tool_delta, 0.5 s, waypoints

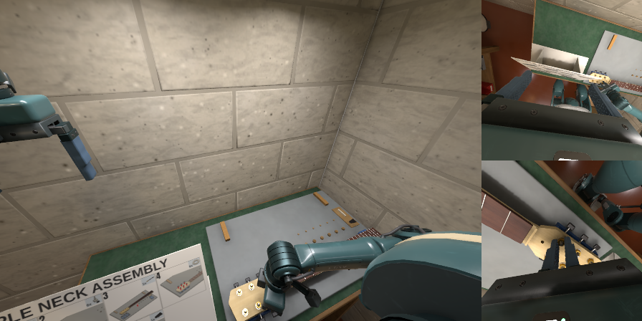R 87 582 184, -3 100 0, -30 -1 -96, 12. L -315 161 198, 0 100 0, 93 0 37, 110. Base. Head -22 32. Camera 649, 0 53 85, 100 0 0

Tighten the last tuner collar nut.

R499500499501500625495 L500500500 B500500500
